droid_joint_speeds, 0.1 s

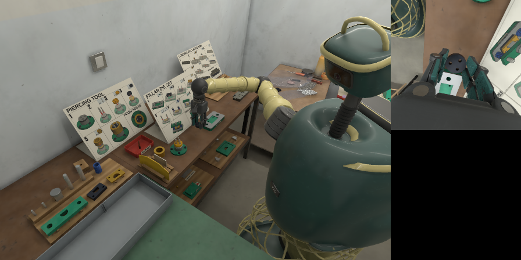R joints 117 113 76 136 91 104 -16, 359 -558 82, 0 1 -100, 65 -76 0, 42. Torso joints 531. Base. Camera 605 436 866, -17 -76 -63, -98 22 0

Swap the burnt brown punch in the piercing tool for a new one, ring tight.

[0.08, -0.15, 0.14, -0.05, 0.19, 0.14, 0.12, 0.68, 0.000, 0.000, 0.000, 0.00]
